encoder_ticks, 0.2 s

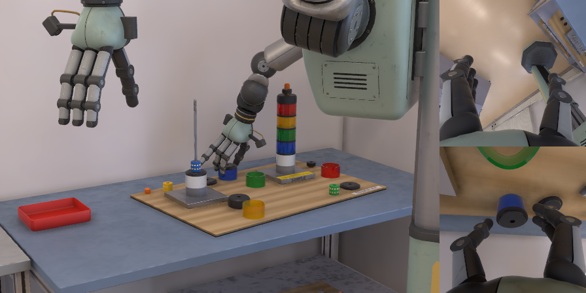R joints 81 71 -114 87 -37 -11 30, 553 -518 53, 37 -5 -93, 26 96 5, 71, tips 0 -45 145, 23 42 146, 0 43 146, -23 99 133. L joints 14 130 -6 127 -72 37 -144, 338 445 406, 0 0 -100, 0 -100 0, 126, tips 0 76 145, 23 -74 147, 0 -74 147, -23 -74 147. Torso joints 795. Base. Camera -246 1357 608, 39 -89 -24, -92 -40 0
2968,2857,750,3043,1627,1928,2390,71,0,-45,145,23,42,146,0,43,146,-23,99,133,2206,3525,1985,3495,1225,2465,411,126,0,76,145,23,-74,147,0,-74,147,-23,-74,147,795,0,0,2048

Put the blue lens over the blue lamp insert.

2927,2901,739,3118,1767,1819,2351,65,0,-41,145,23,40,146,0,39,146,-23,103,129,2207,3525,1985,3496,1225,2465,411,126,0,76,145,23,-74,147,0,-74,147,-23,-74,147,795,0,0,2048
